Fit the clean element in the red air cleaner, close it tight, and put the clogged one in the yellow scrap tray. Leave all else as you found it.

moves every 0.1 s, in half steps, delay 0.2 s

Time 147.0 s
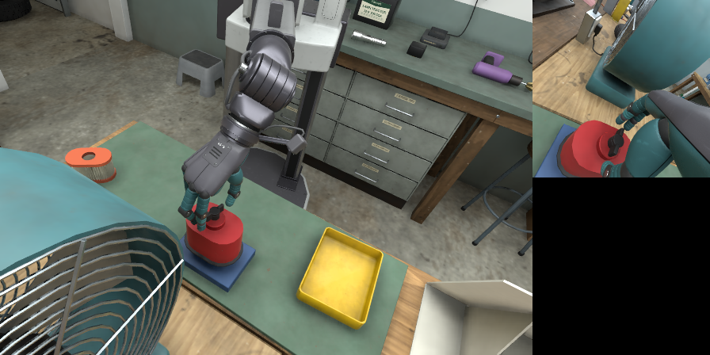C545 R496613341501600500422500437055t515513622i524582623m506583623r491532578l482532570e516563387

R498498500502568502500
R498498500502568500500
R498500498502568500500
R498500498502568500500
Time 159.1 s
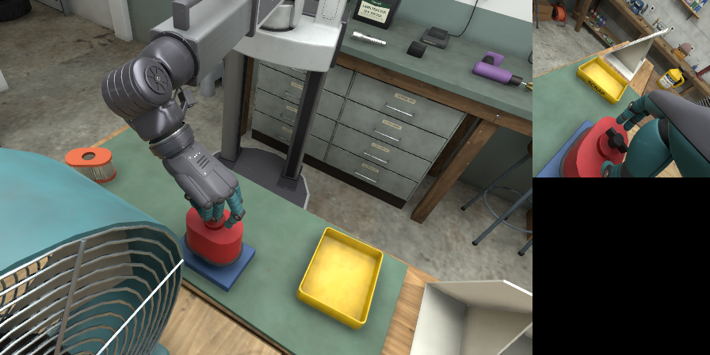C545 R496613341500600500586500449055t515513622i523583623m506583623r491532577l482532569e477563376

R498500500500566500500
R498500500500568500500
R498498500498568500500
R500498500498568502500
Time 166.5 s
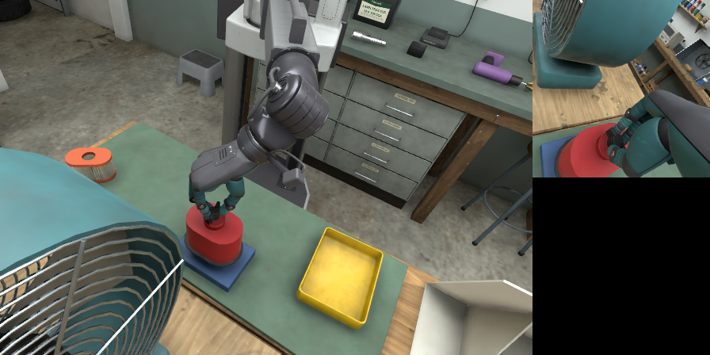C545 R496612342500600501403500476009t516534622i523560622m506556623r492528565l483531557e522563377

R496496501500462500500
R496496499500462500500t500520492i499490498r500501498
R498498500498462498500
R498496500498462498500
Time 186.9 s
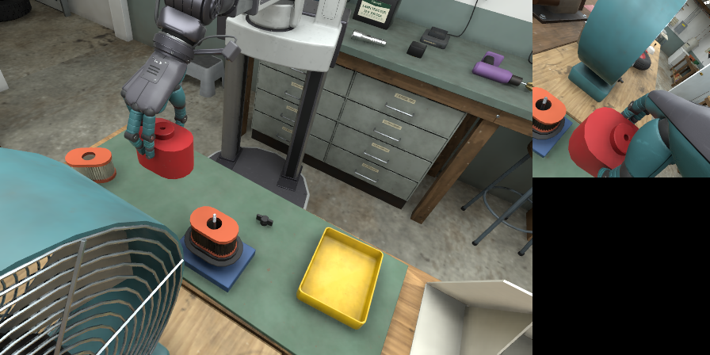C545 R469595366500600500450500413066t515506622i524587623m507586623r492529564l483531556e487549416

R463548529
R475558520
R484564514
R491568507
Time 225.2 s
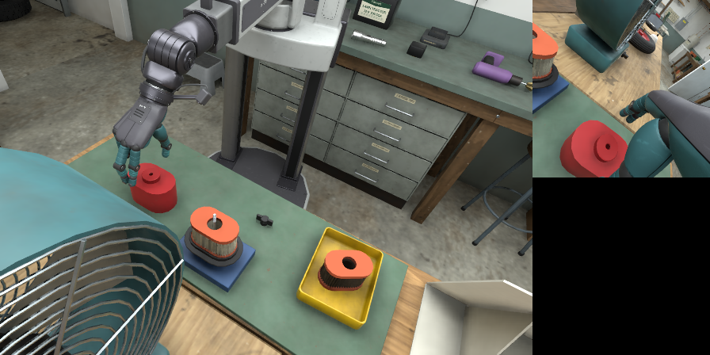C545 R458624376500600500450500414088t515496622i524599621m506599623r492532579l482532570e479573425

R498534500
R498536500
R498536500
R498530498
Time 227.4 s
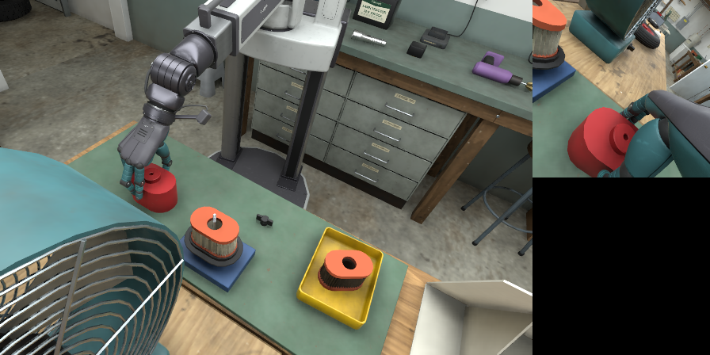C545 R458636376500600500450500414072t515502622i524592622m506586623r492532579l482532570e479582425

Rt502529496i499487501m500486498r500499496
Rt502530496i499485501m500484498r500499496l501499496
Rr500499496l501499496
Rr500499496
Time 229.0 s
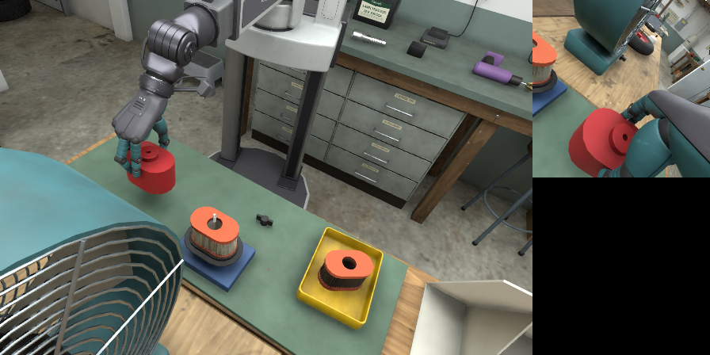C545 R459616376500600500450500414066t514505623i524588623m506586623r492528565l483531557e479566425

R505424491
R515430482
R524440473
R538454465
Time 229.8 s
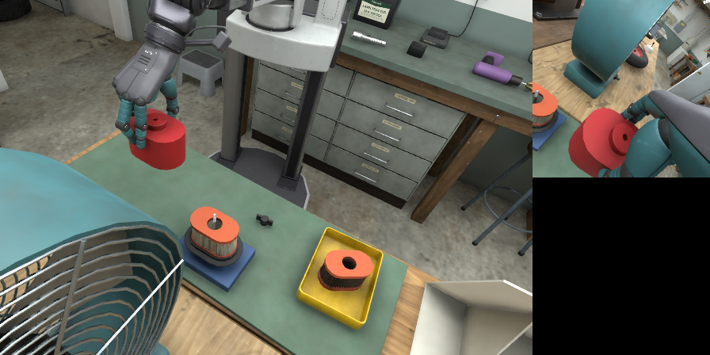C545 R469592366500600500450500414066t514505623i524588623m506586623r492528564l483531557e487547415

R554498448
R553500445
R553500445
R552500447
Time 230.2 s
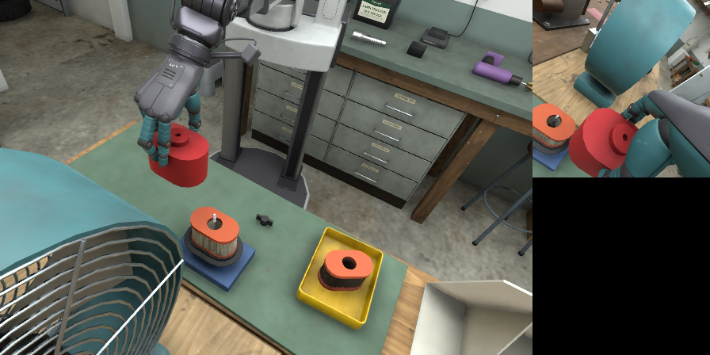C545 R481592355500600500450500414066t514505623i524588623m506586623r492528564l483531557e496546405

R552504451
R547518455
R540534462
R524548473
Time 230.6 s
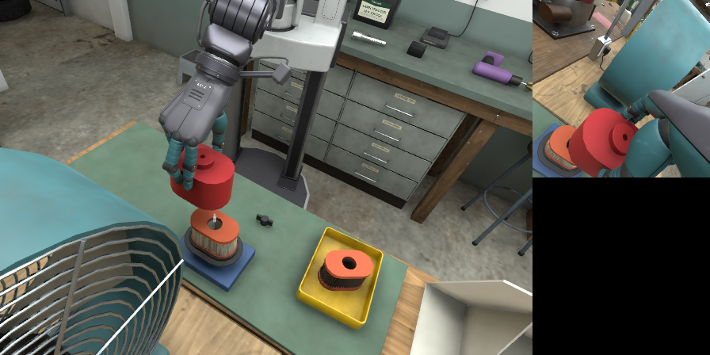C545 R492593345500600500450500414066t514505623i524588623m506586623r492528564l483531557e506547395

R510552485
R501544496
R498532502
R498516502
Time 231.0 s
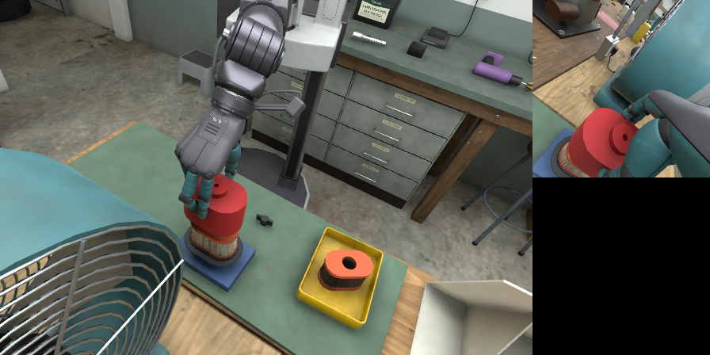C545 R496604341500600500450500414066t514505623i524588623m506586623r492528564l483531557e509555392

hold
R498500500
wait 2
R498504500500500498500
R496508499499500496500
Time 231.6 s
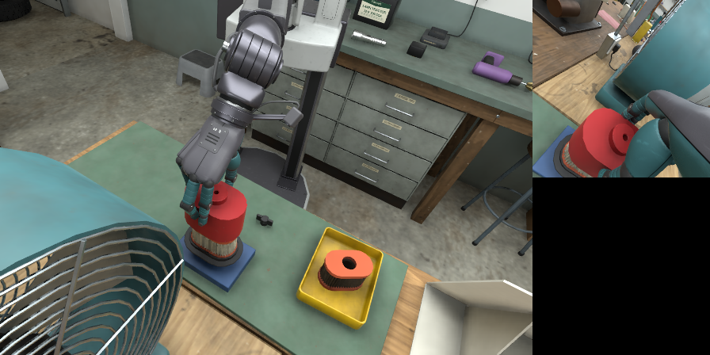C545 R496606341500600500450500414066t514505623i524588623m506586623r492528564l483531557e509557392

R496514499499500496500
R496518499499500496500
R496522497
R498526500
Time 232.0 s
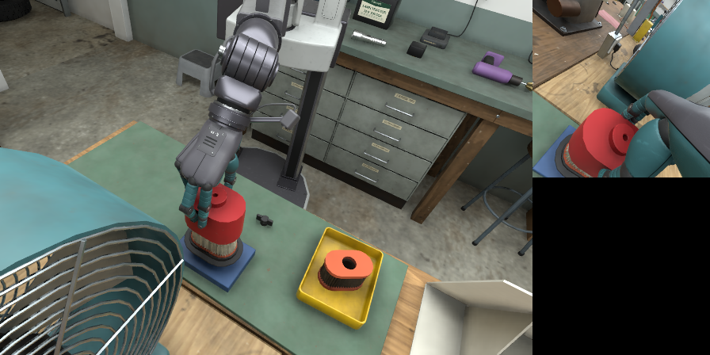C545 R496609341503600499450501414066t514505623i524588623m506586623r492528564l483531557e507560392

R498526500
R498524500
R498518500
R498516500
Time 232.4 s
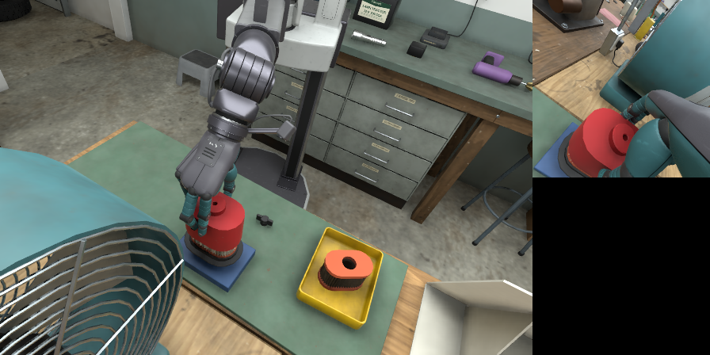C545 R496614341503600499450501414066t514505623i524588623m506586623r492528564l483531557e507564392

R500512500
R500512500
R498510500
R498510500
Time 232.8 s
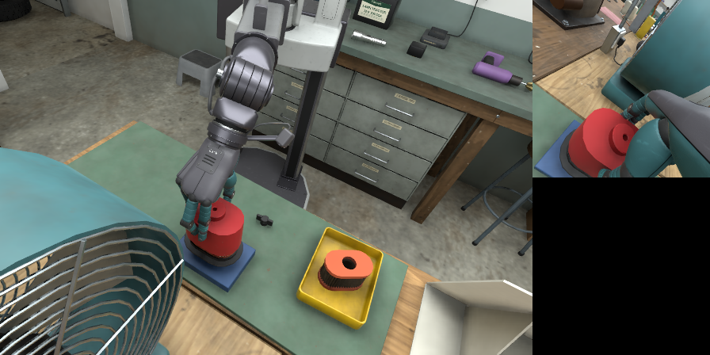C545 R496617341503600499450501414066t514505623i524588623m506586623r492528564l483531557e507567392

R498510500
R498510500t503530495m500486498
R498510500
R498508500
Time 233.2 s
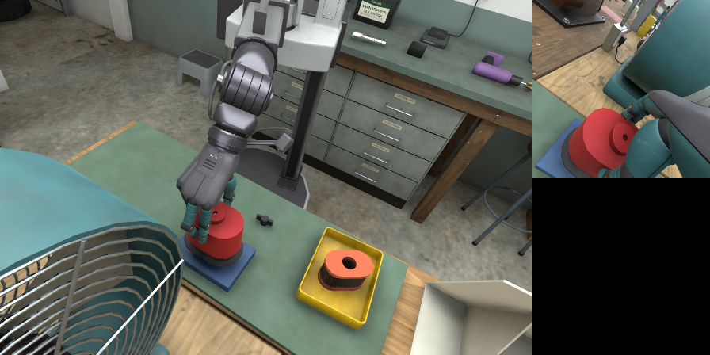C545 R496619341503600499450501414066t514505623i524588623m506586623r492528564l483531557e507569392

hold
hold
R498500500
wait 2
R498502500
R498504502
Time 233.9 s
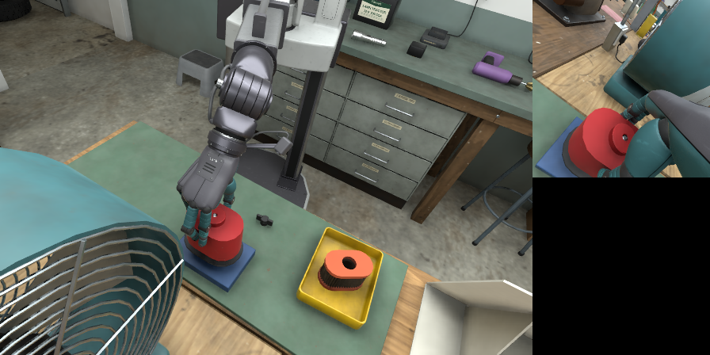C545 R496621341503600499450501414067t515505623i524588623m506585623r492528564l483531557e507570392

R498506500
R498506500
R498506500
R498506500
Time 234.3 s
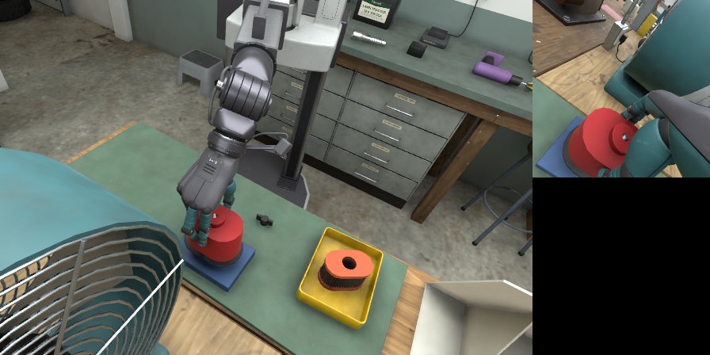C545 R496622341503600499450501414067t515505623i524588623m506585623r492528564l483531557e507571392

R498506500
R498506500
R498504500
R498504500
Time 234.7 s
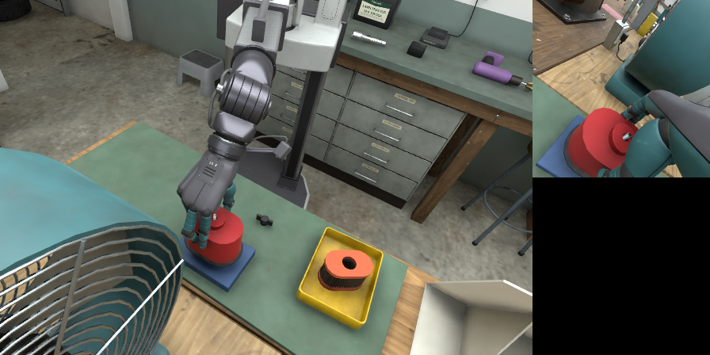C545 R496623341503600499450501414067t515505623i524588623m506585623r492528564l483531557e507572392

hold
R498504500
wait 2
Rt500516499i500493501m500493500r500500499
Rt499500500i500499500m500499500r500499500l500500499
Rt500499500i500501500m500501500r499500500l500500499
Rr500500499l500500501
Rt501500500i500501500m500501500r500501500l500500501
Rt500499500m500501500
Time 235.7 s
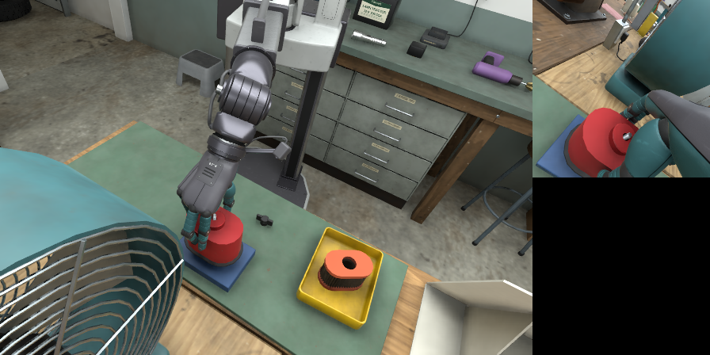C545 R496623341503600499450501414070t515503623i524590623m506587623r492528565l483530556e507572392

R498502500t500495500i500504499m500505500r500500501
Rt500492499i500509498m500510500r500500503l500500502
Rt500495500i500510498r499502509l500501508
Rt500499500i500505499m500505500l500500509
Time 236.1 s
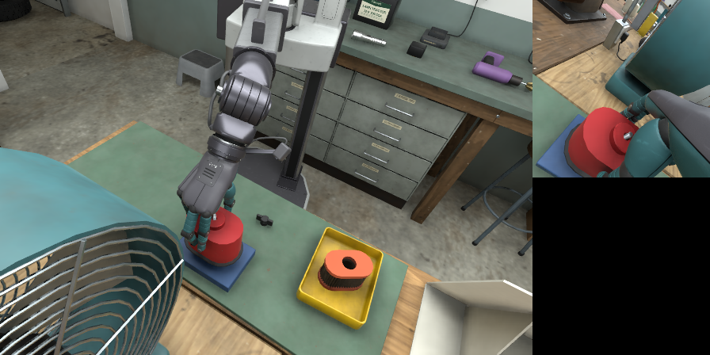C545 R496624341503600499450501414080t515499622i524594622m506592623r492528566l483530557e507572392

Ri499500500r499502508l500501510
Ri500498501
Ri500497501r500501503l500502505
Rl500501502
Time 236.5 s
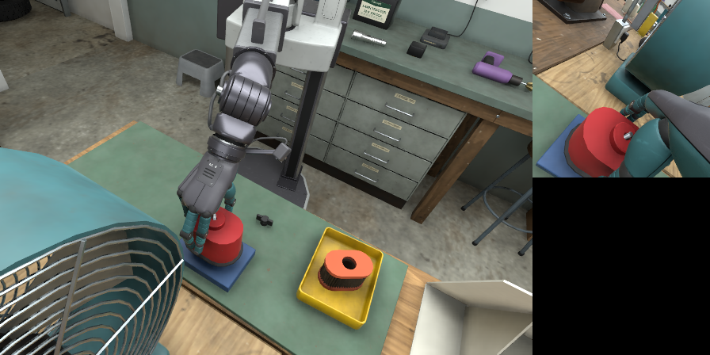C545 R496624341503600499450501414085t515497622i523599621m506597623r491531576l482531567e507572392

Rl500501502
R498494500
R498484500501500504500
R498468500503500507500
R498454500
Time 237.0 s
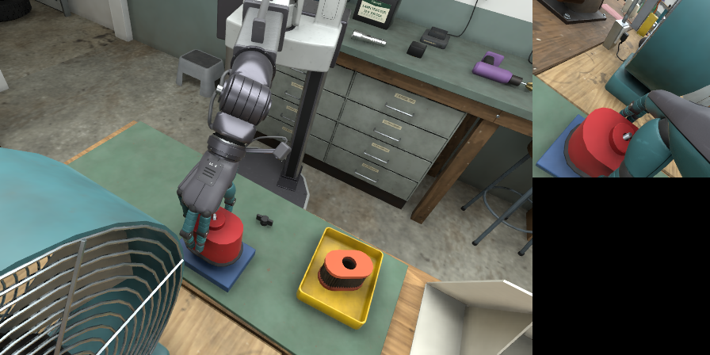C545 R496622341502600499450500414084t515497622i524597621m506597623r491532578l482532570e508571392

R500444502
R501436504
R512440512
R529454525
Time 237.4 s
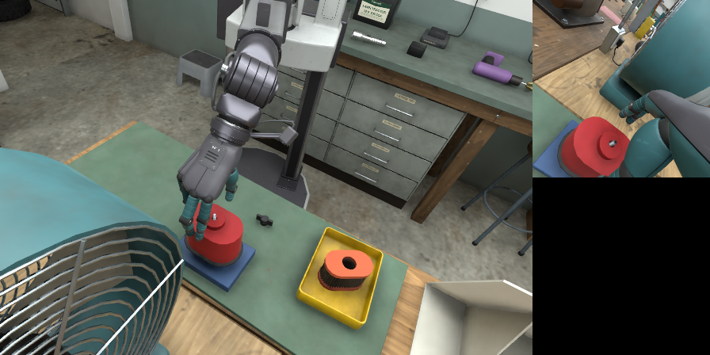C545 R496611341500600500450500414084t515497622i524596621m506597623r491532578l482532570e509562392

R543470535500498500500
R550486542
R552496544
R552500546500498498500
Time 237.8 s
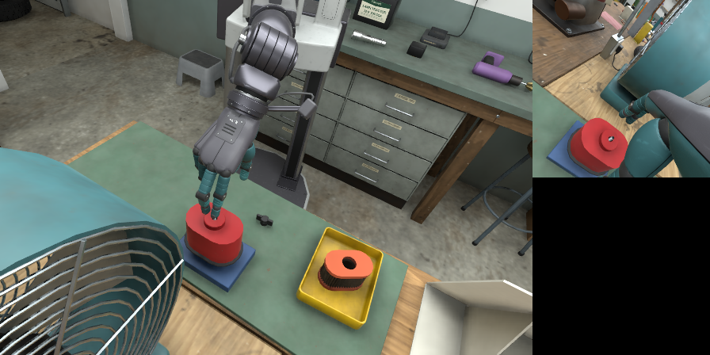C545 R504604348500600500450500413084t515497622i524596621m506597623r491532578l482532570e516556399

R552502546
R550504544500498500500
R546514541502498500500
R541528537
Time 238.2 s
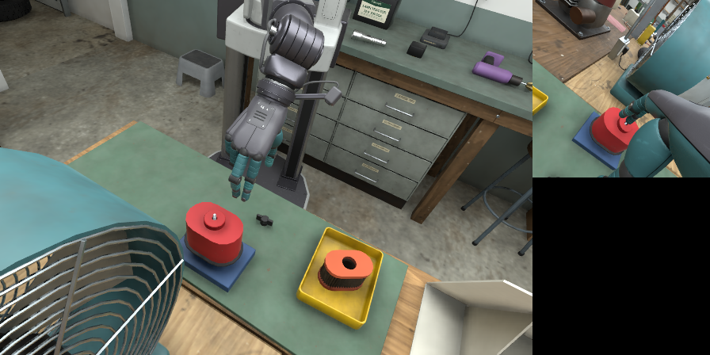C545 R516604358500600499451499413084t515497622i524596621m506597623r491532578l482532570e525556409

R528546527500498498500
R516560515
R505568507
R498570502
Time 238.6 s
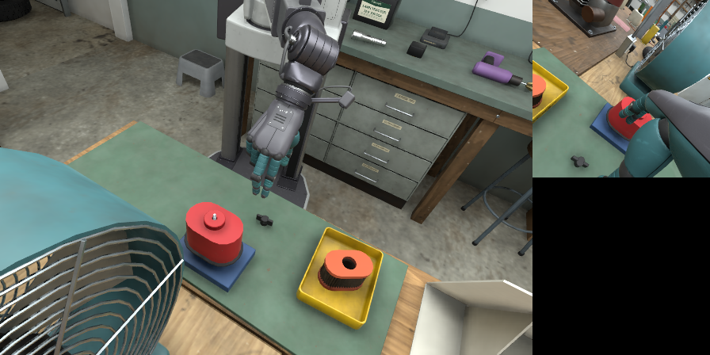C545 R522611364500600500452500412084t515497622i524596621m506597623r491532578l482532570e529561414

R496568499
R496562499
R498550500
R498538502
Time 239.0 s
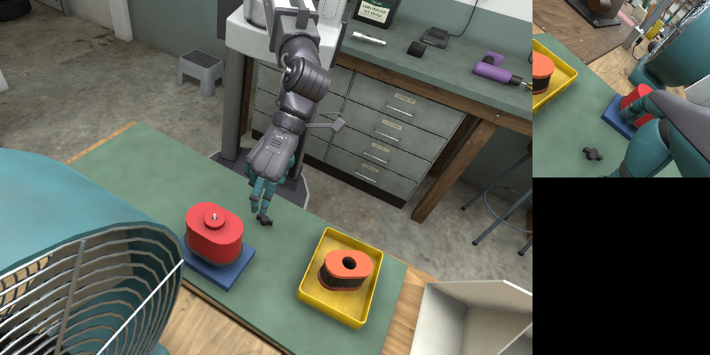C545 R523627364500600500452500412084t515497622i524596621m506597623r491532578l482532570e530575415

R498524502
hold
hold
hold
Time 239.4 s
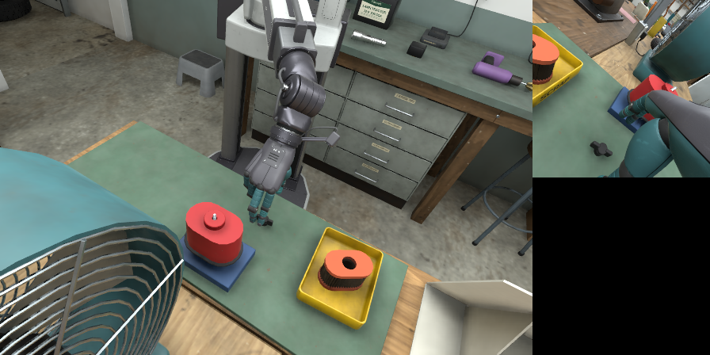C545 R523633364500600500452500412084t515497622i524596621m506597623r491532578l482532570e530580415

R496504499t500502500i500497501m500497500
R494508499t500505500i500493502m500494500
R494510499t500508500i500490502m500491500
R496512497t500510500i500489501m500489500
R498516498t500510500i500489501m500489500
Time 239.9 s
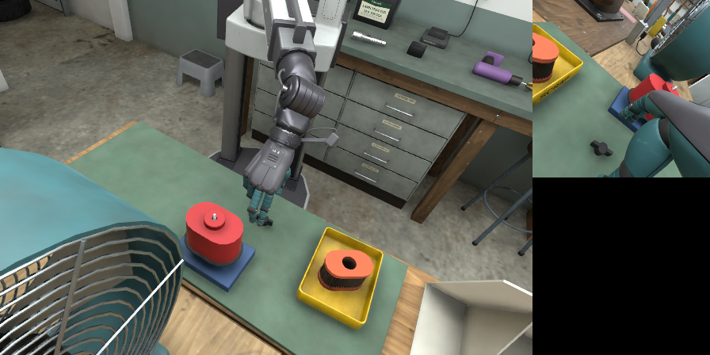C545 R522634365500600500452500412077t515500622i524592622m506593623r491532578l482532570e529581415

R498518498t500509500i500490500m500489500
R498518500t500507500i500491500m500489500
R498518500t500506500m500494500
R498518500t500507500i500494500m500494500
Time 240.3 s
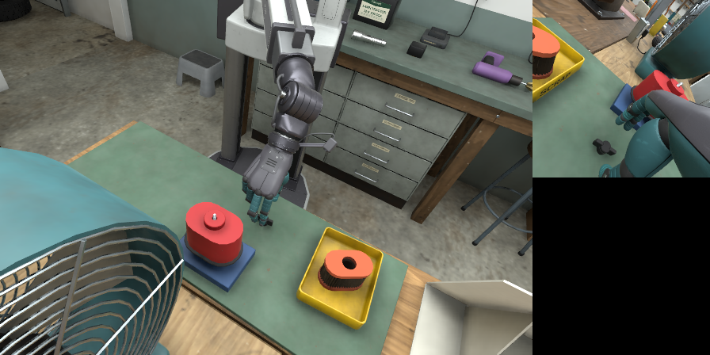C545 R522637364500600500452500412052t515512622i524579623m506580623r491532578l482532570e529584415

R498516498t500508500m500496500
R498516498t500501500i500497500m500499500
R498514500t500504498i500495499m500495498r500499499
R498512500t500501500i500499500m500499500r500499500
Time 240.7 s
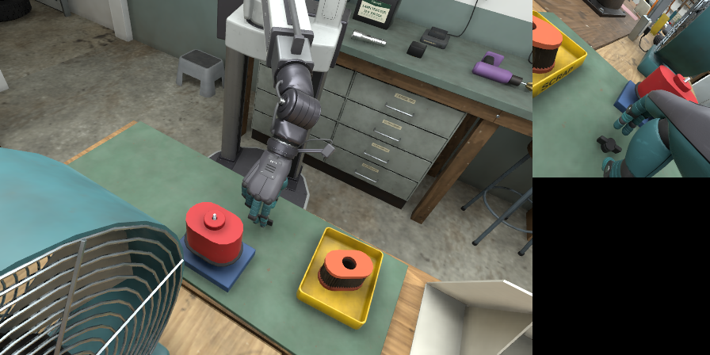C545 R522641364500600500452500412037t515520623i524572623m506572623r491532578l482532570e530587415

R498512500t500504500r500499500
R498510500t501507499i500498500m500498500r500500498
R498508500t500502500i500501500m500501500r500500499l500500501
R498506500
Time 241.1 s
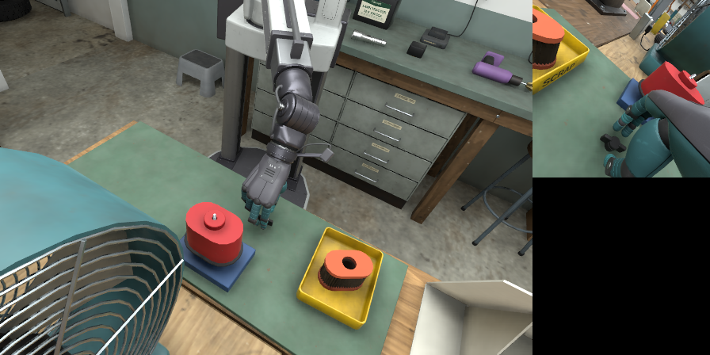C545 R522643364500600500452500412033t515522622i524570623m506571623r491531578l482532570e530589415

R498506500
hold
R498502500
hold
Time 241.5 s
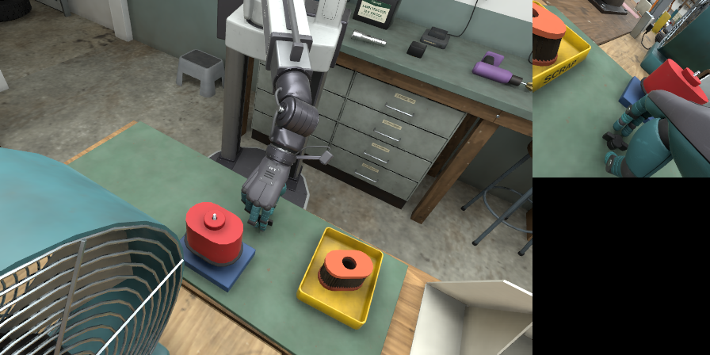C545 R522645364500600500452500412032t515524622i524571623m506571623r491531578l482532570e530590415

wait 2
R496502499t500504500i500494500m500497500
R496504497t500505500i500493500m500495500
Rt500505500i500492499
R498502500t500505500i500492499m500495500
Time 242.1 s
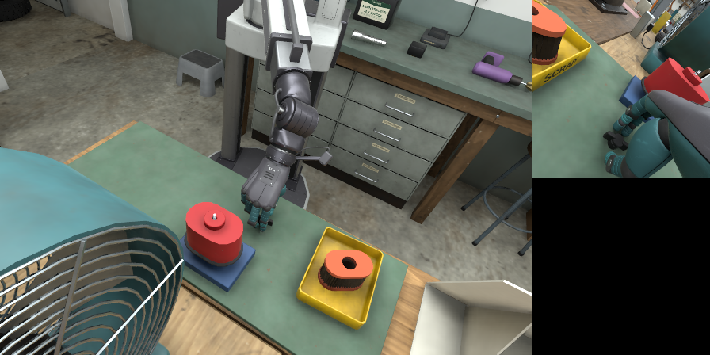C545 R522645364500600500452500412026t515527622i524567623m506569623r491531578l482532570e530590415

Rt500504500m500495500
Rt500504500m500495500
Rt500505500i500497499m500495500
Rt499500500i500499500m500495500
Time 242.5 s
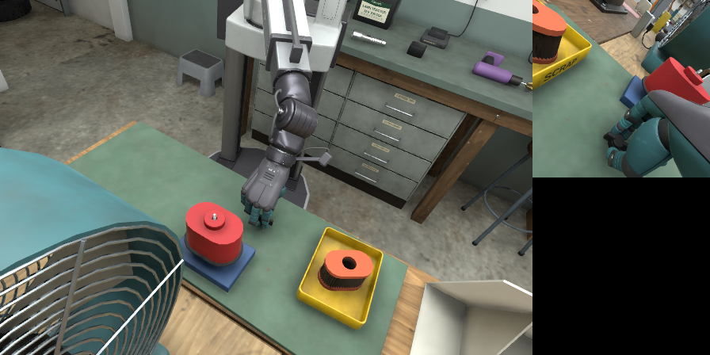C545 R522646364500600500452500412015t515531622i524560622m506563623r491531578l482532570e530590415

Rt500499500i499500500m500495500
Ri500504501m500497500
Rt501510497i499501500m500498499r500500499l501500500
Rt501516495i499497500m500497498r500499496l501499497
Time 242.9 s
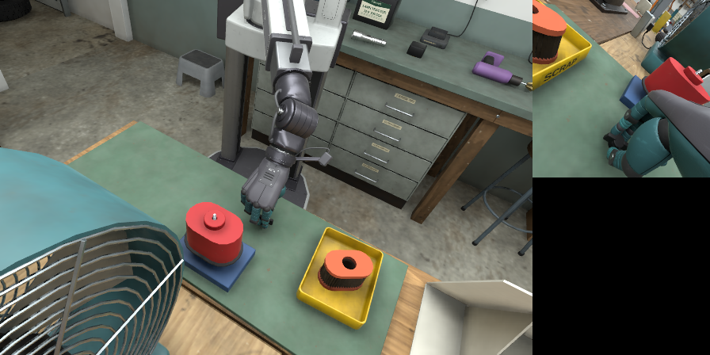C545 R522646364500600500452500412014t515530623i524560622m506559623r491531578l482532570e530590415

Rt501512496i499498499m500498498l502499496
Rt500508497i500497499m500495497r500499496
Rt500508497i499495499m499493497r500499496l502500496
Rt500510497i499494499m499492497r500499496l501499496
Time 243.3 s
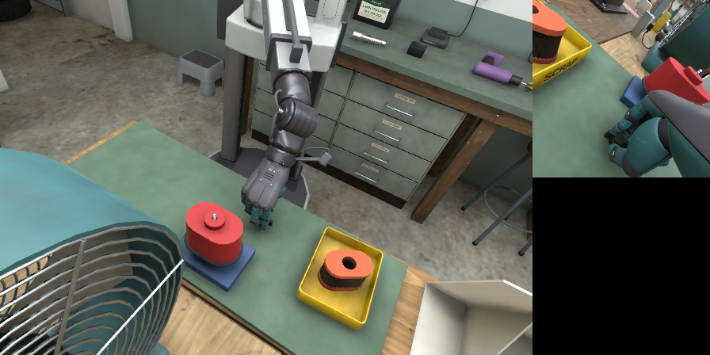C545 R522646364500600500452500412011t516535621i523562623m507561623r492530575l483531566e530590415

R498498500r500499496l501499496
R498488500500498500500r500499496l501499496
R498476500500494500500t501512496r500499496
R498462500500492500500r500499496l501500498
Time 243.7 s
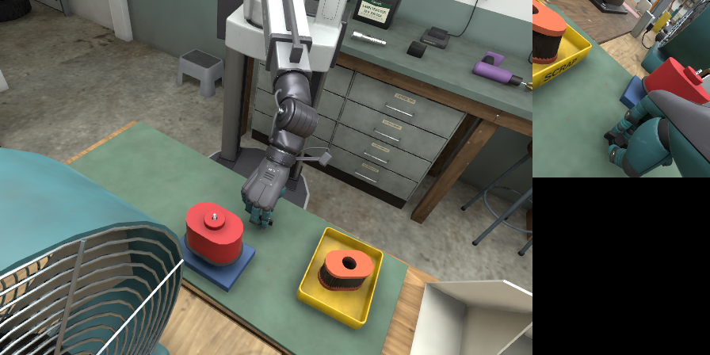C545 R522645364500600500453500412010t515534622i523560622m506559623r492529571l484530561e530590415

R498450498500490500500r500499496l500501498
R496442497500488500500
R496436499500486500500
R496432499500486500500r500500497l500501499
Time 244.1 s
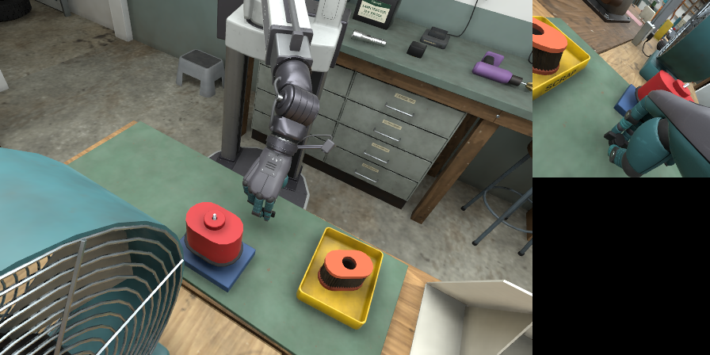C545 R522635364500600500459500409010t515534622i523560622m506559623r492528567l483530558e528582416

R498432500500486498500
R498434500500486498500
R494434497500484500500r500501498
R489438492500478500500
